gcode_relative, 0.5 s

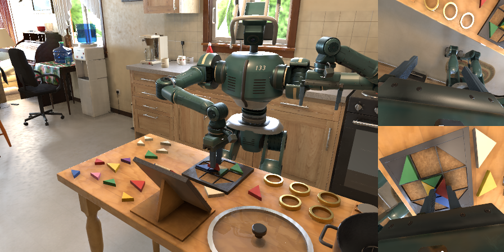R 455 -1 57, 0 0 -100, 97 -23 0, 28. L 255 319 282, 0 0 -100, 0 -100 0, 110. Base. Camera 1368 364 590, -82 -44 -36, -46 89 -1

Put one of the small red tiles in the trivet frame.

T1 G91 G1 X-1.1 Y0.2 Z-8.7 A0.0 B0.0 C2.1 S25.8
